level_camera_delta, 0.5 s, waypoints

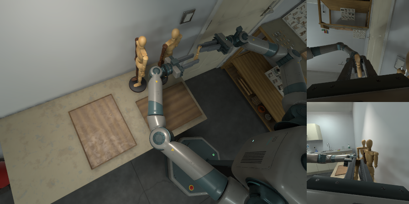R 350 634 565, -95 4 -32, -31 22 93, 18. L 340 701 546, 89 -2 46, -44 23 87, 39. Base. Camera 1028, 13 93 35, 99 -14 0

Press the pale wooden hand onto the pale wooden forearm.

R511526535504499502482 L428500433501500500500 B500500500
